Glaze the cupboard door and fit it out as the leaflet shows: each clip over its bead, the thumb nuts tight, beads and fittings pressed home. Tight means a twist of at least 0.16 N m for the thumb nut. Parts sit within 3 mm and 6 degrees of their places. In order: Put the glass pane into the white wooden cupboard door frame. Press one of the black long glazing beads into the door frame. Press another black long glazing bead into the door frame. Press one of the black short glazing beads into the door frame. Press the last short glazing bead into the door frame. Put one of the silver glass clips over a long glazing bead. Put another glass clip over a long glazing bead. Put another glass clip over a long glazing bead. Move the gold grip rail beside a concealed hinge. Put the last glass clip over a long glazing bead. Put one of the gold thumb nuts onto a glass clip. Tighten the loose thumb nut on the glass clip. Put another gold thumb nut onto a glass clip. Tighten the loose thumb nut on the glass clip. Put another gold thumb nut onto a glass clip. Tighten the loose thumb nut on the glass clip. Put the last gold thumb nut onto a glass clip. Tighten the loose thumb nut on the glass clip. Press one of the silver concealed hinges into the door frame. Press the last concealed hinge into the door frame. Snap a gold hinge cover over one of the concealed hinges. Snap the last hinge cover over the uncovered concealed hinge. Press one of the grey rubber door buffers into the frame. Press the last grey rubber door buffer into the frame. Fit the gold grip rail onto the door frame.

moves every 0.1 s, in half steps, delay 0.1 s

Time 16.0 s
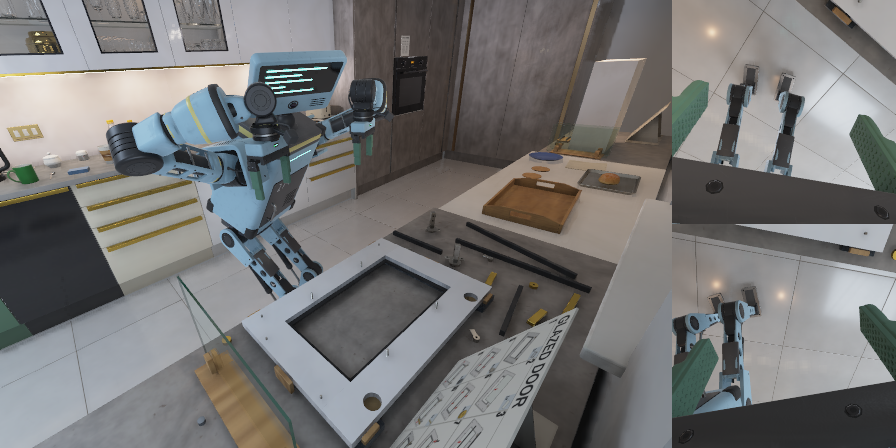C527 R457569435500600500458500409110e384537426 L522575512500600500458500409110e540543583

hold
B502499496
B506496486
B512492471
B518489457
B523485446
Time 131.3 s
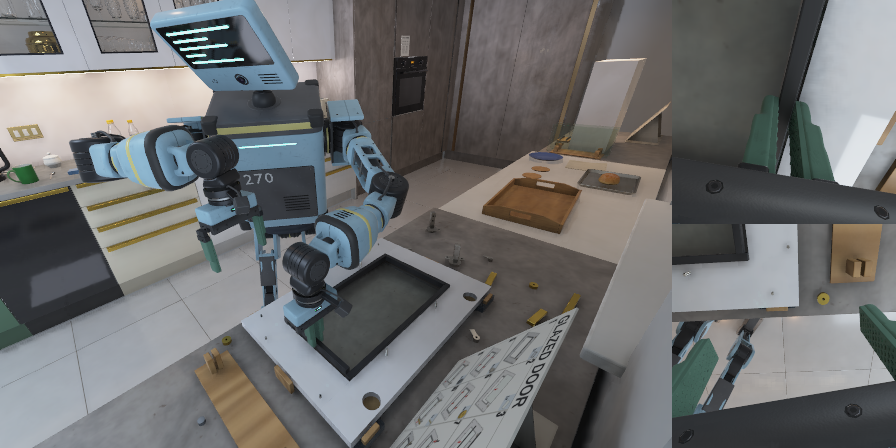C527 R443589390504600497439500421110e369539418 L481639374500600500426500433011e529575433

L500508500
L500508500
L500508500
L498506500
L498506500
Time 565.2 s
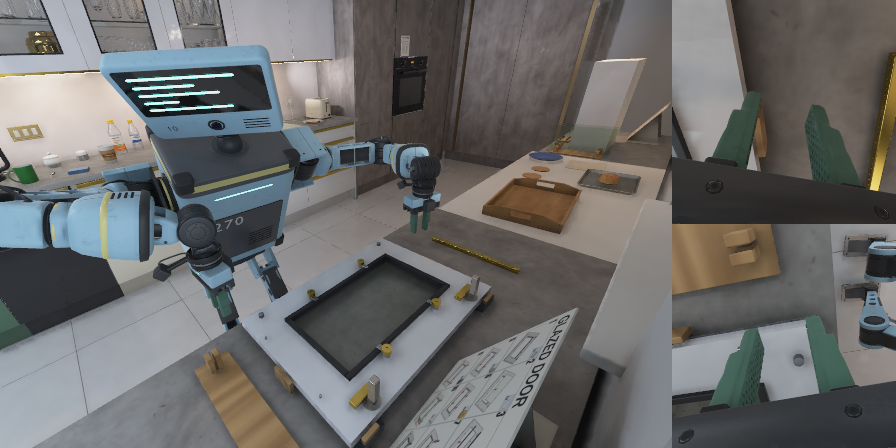C527 R427619382500600500430500571034e357544356 L567627473499600500590500544036e543578546

R444486444e418536510 L592494492500484498500
R444486444e425538513 L594494491500484498500
R444488444 L595496489500482498500
R446488446 L593494489500482498500
R453490453 L584494490502484498500
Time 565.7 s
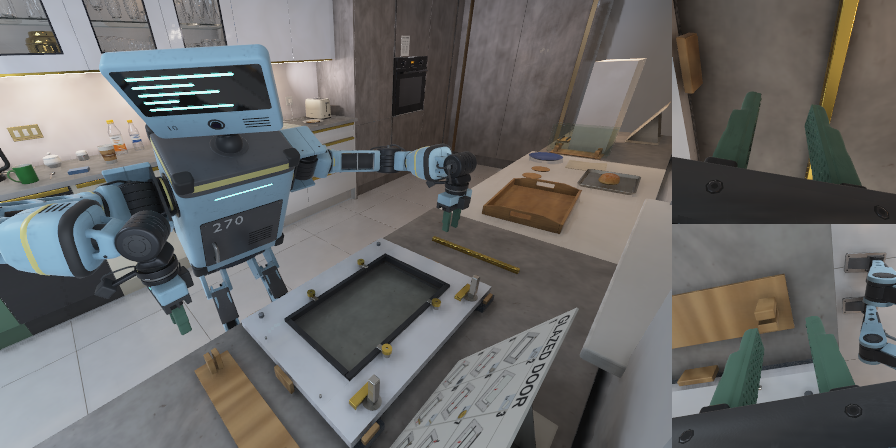C527 R412615366501600500430500571034e335552359 L592625471499600500582501558036e548584532

R459492459 L572494493502486498500
R470494468 L554496492502490498500
R478494475e482518507 L540498495500494498500
R487496485 L526500496500496498500
R491498493 L514500499
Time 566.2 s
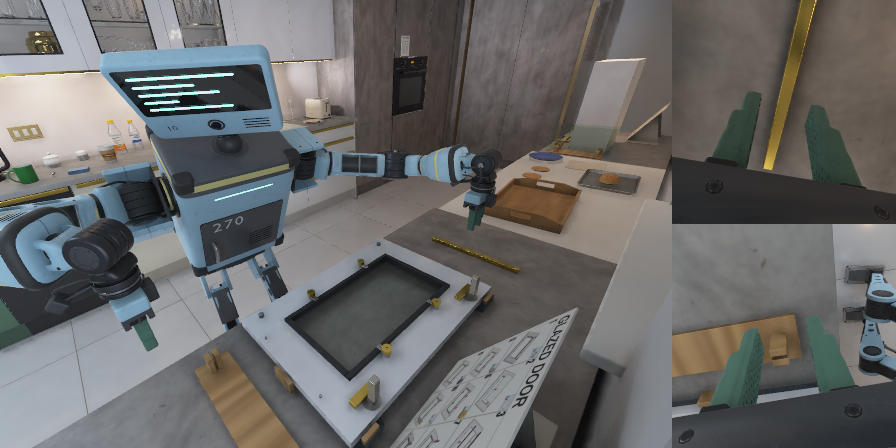C527 R402613356501600500430500571034e325558363 L609624469499600500575501566036e551584517

hold
L502502500
hold
hold
L500520500
L500544500
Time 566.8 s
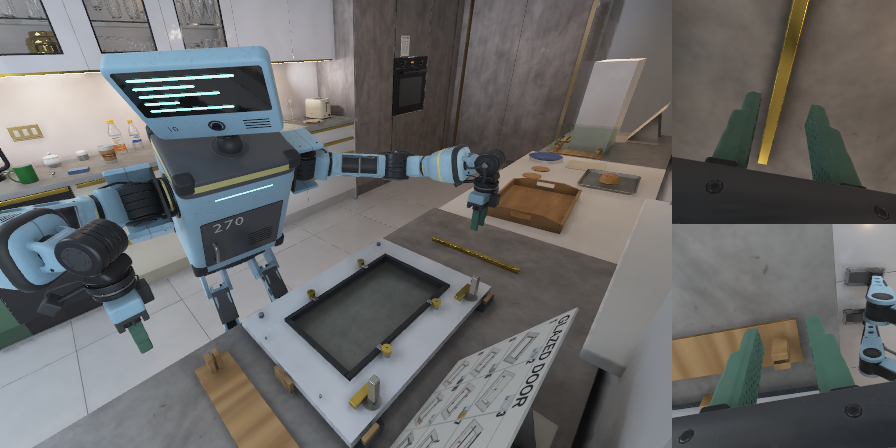C527 R401613355500600500430500571034e324559364 L610624469500600500574500567036e551584515

L502568502
L502578502
L500576500
L500564500
L500550500
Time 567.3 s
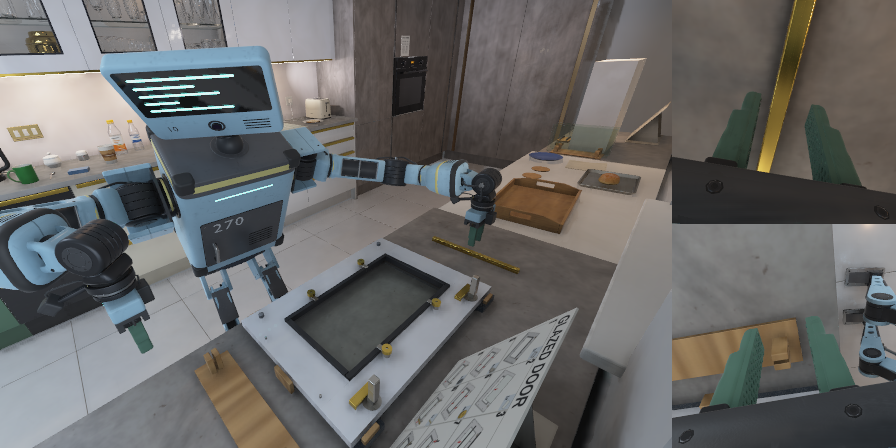C527 R401613355500600500430500571034e324559364 L611641469499600501574500567036e550590516

L500538500
L502524500
L502512500
L500504500
L500502500
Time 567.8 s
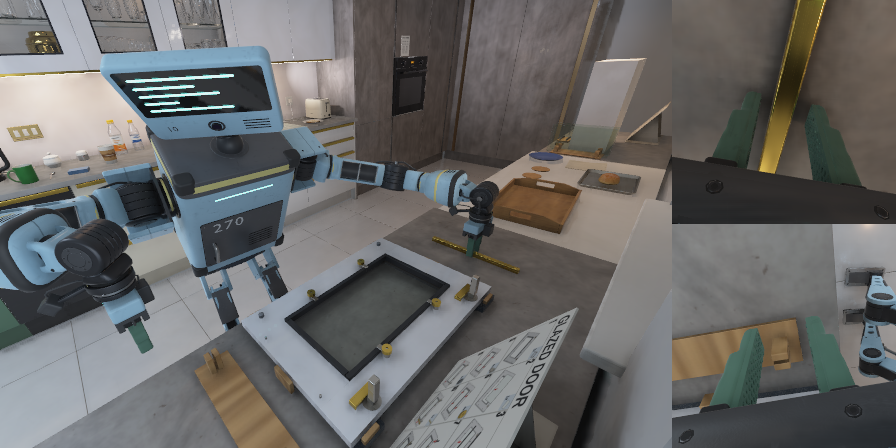C527 R401613355500600500430500571034e324559364 L611650469499600500574500567036e549593515

hold
hold
L500500500500500498464
hold
hold
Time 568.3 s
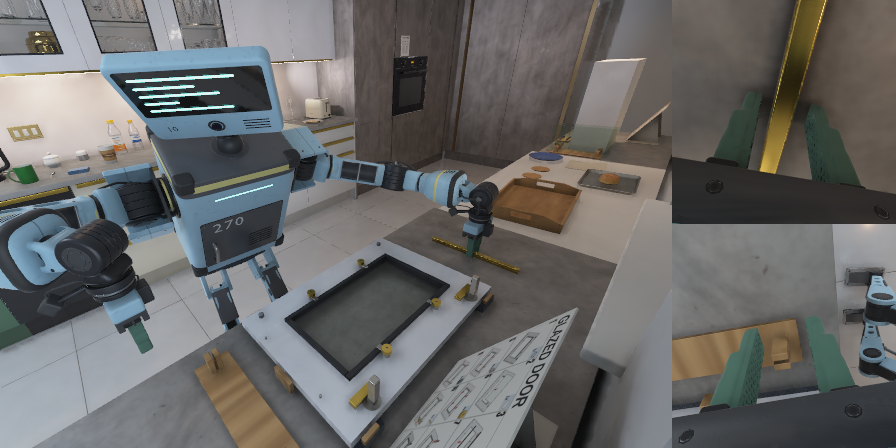C527 R401613355500600500430500571034e324559364 L611650469500600500574499567027e549593515

hold
hold
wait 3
L494476502
L488448505
L480422507
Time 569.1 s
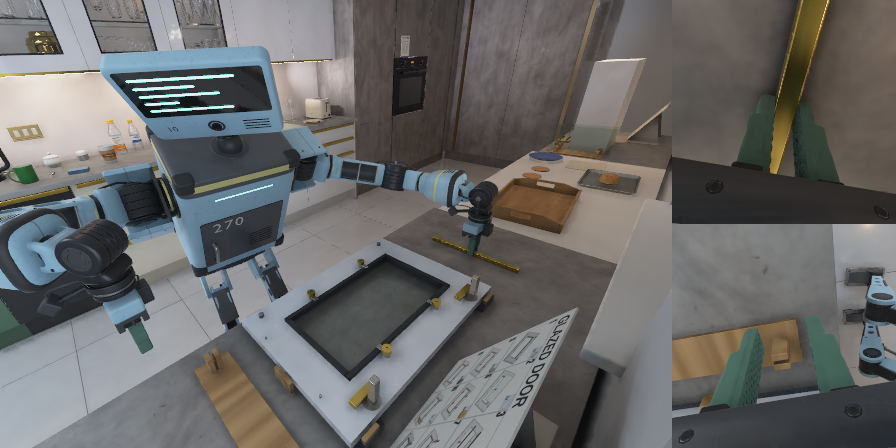C527 R401613355500600500430500571034e324559364 L610648469500600500574499567015e549593516

L472412508e502464532
L462410503
L449420494500500502500
L434442477
L423458461
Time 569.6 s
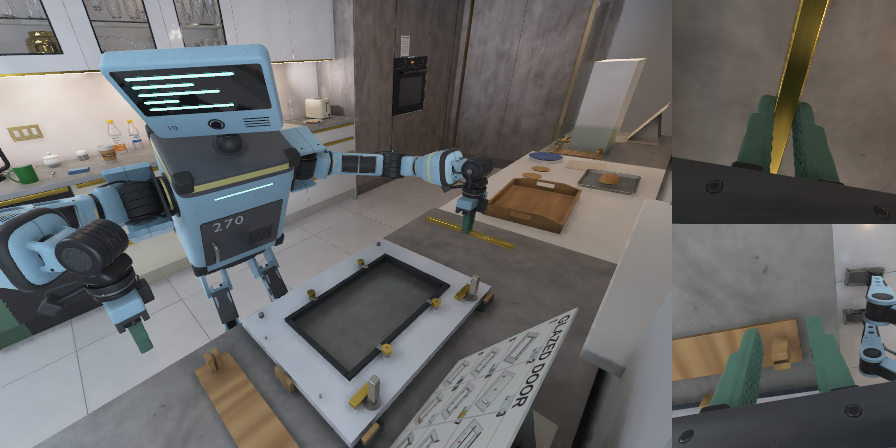C527 R401613355500600500430500571034e324558364 L602626470501600500574499567015e549585525

L412476452
L408488448
L408494446
L412494446
L414494448
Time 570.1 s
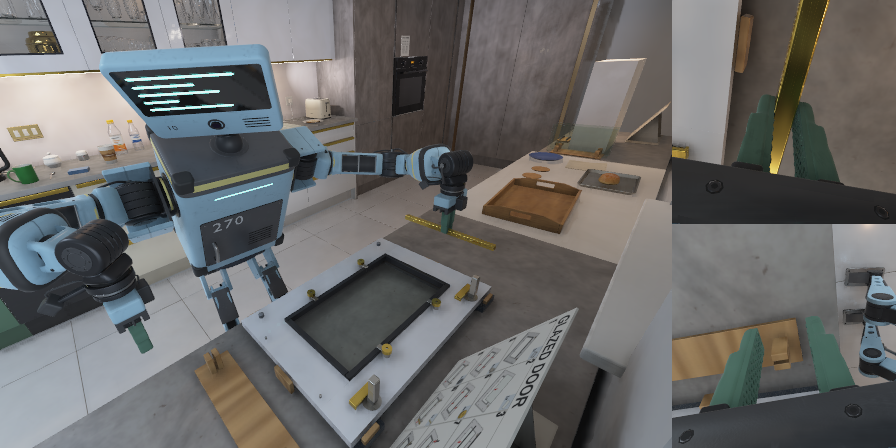C527 R401613355500600500430500571034e324558364 L579620458501600501574499567015e549585526

L414494448e506496472
L418494448e508484467
L420494446e507486459
L420496440e504490450
L421498437e504488442
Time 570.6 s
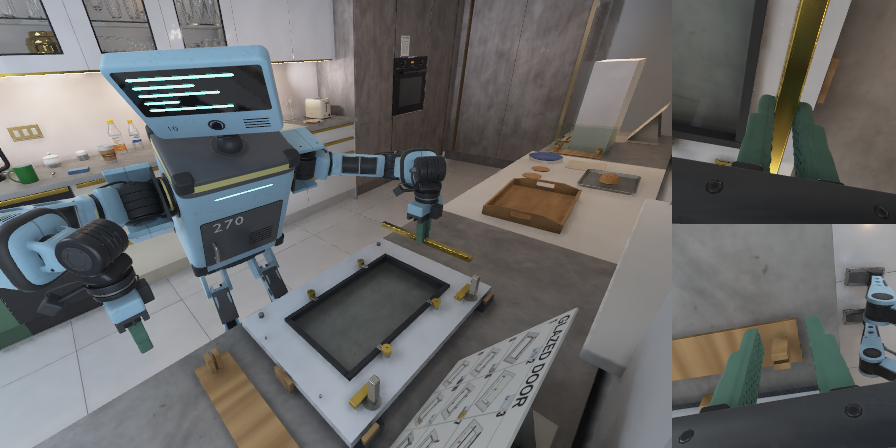C527 R401613355500600500430500571034e324558364 L557618444500600501574499567015e551584517

L423500435e504482438
L423502435e499490430
L425500435e495488428
L425504433e493486424
L425506433e486494421
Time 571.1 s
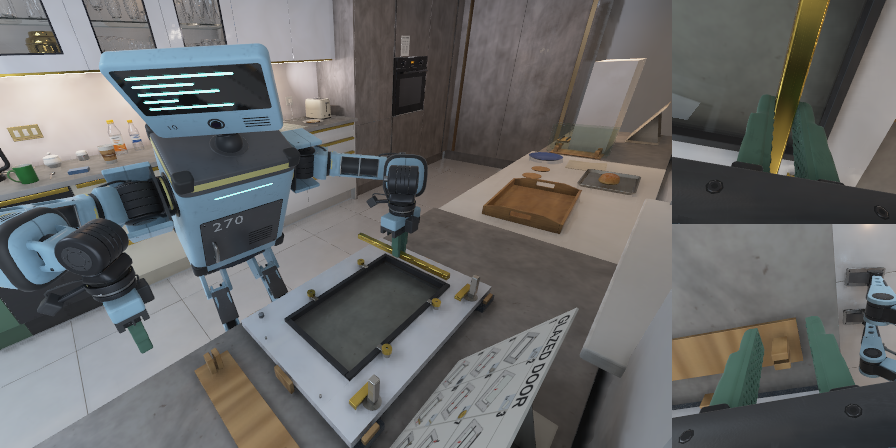C527 R401613355500600500430500571034e324558364 L536618426500600501574499567015e551581499

L425504431e480502417
L427502431
L427506433e472492418
L429504433e468478422
L427504431e462484422
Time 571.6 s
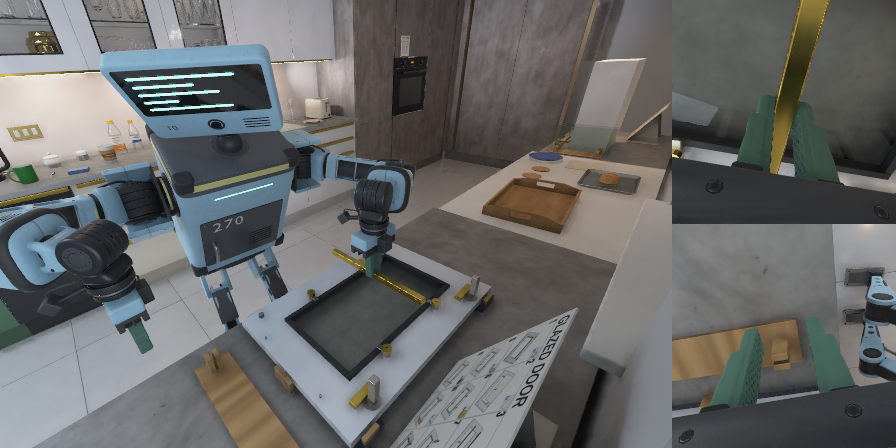C527 R401613355500600500430500571034e324558364 L516620408500600501574499567015e545580477

L425504429
L427506431
L427502431
L427502431
L425504431
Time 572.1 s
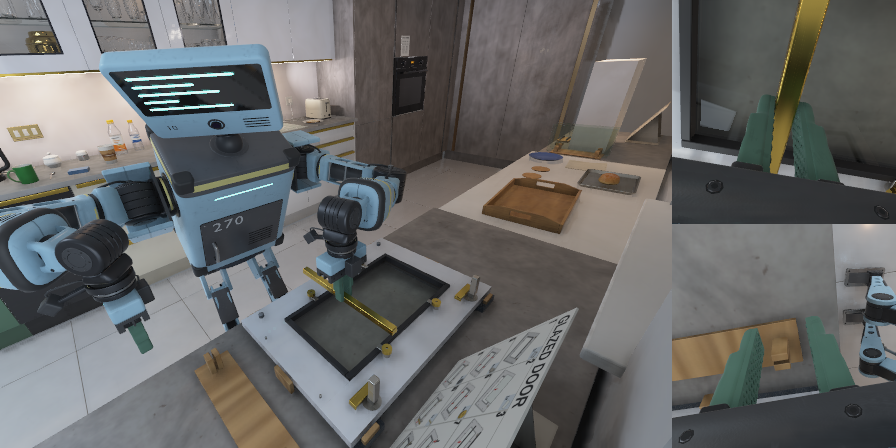C527 R401613355500600500430500571034e324558364 L496621389500600501574499567015e532578455

L427506431
L436504440
L448504452
L461502463
L472502472
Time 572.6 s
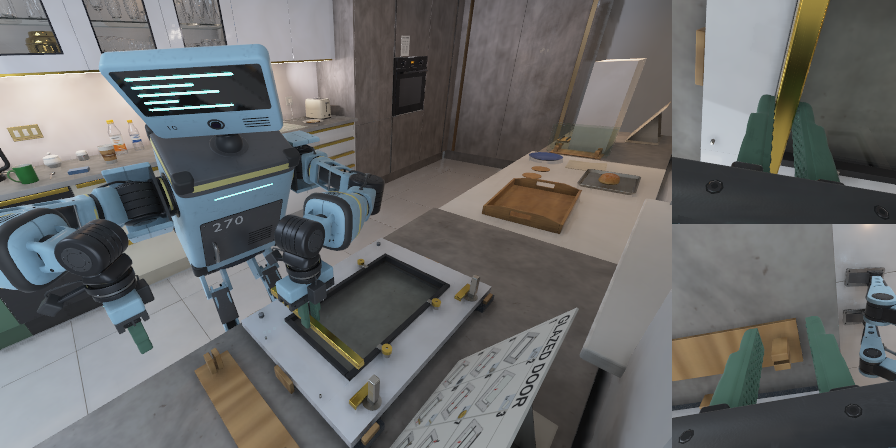C527 R401613355500600500430500571034e324558364 L478623372500600501574499567015e514577439

L485502483
L493502490
hold
hold
L500500500
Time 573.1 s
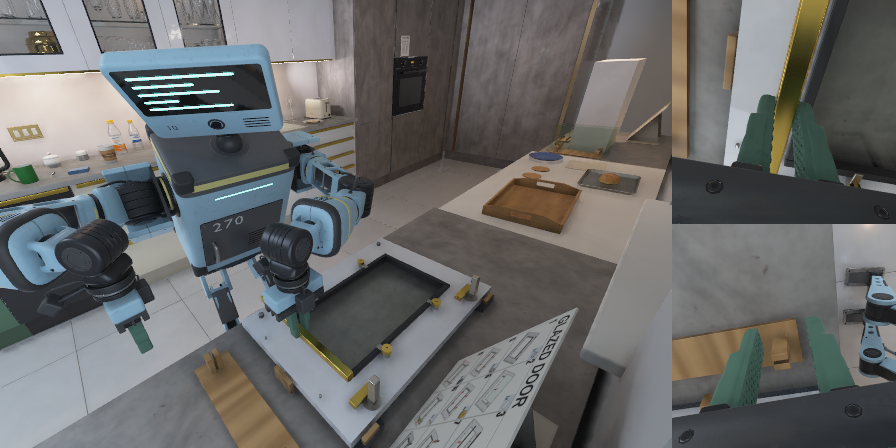C527 R401613355500600500430500571034e324558364 L474623367500600500574500567015e508576436

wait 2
L489516489
L476534476
L466554470
L468558472
L481548483
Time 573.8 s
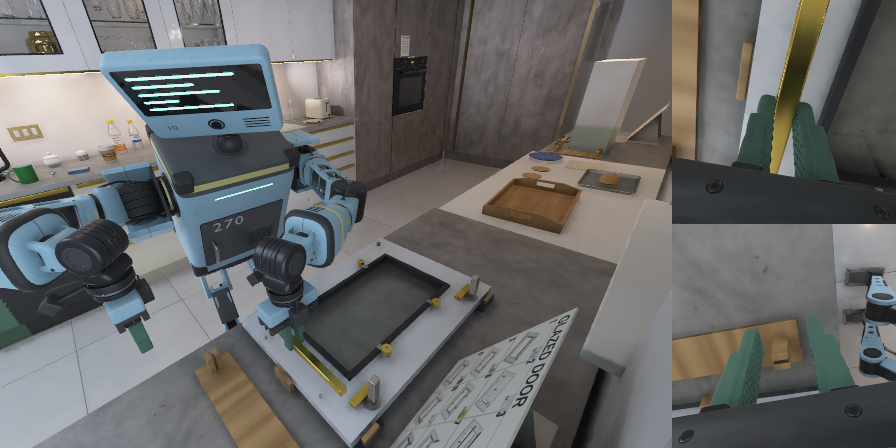C527 R401613355500600500430500571034e324558364 L470630363500600501574500567015e502579433

L494526494
L500512500
hold
hold
hold
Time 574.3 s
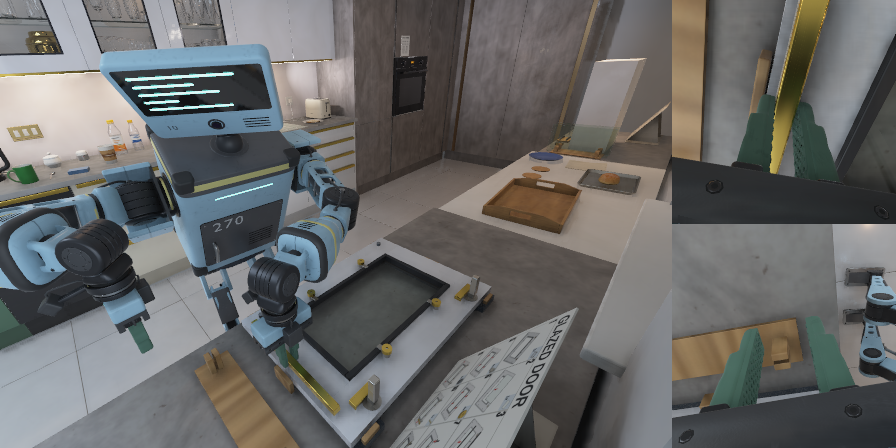C527 R401613355500600500430500571034e324558364 L467638361500600500574500567015e498583432

L502500502
L502502502500498500500
L500504500
L498504500
L498504500
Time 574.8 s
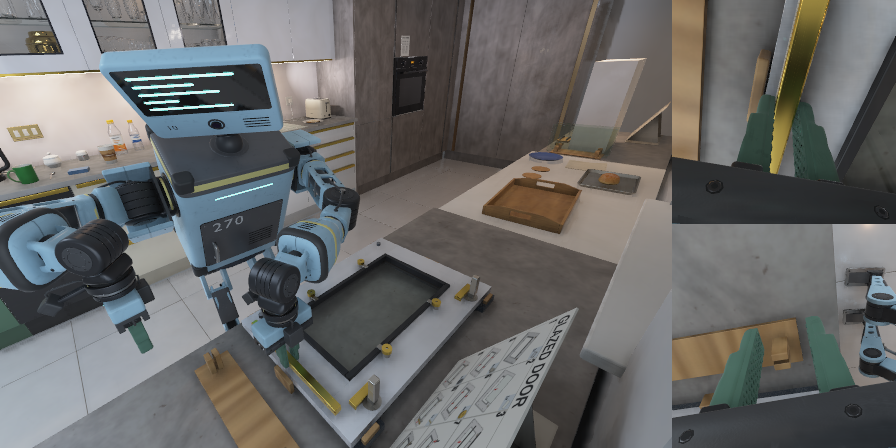C527 R401613355500600500430500571034e324558364 L467638361500600500574500568015e498583432

L500506500
L500506502
L500508502
L500500500
hold
hold
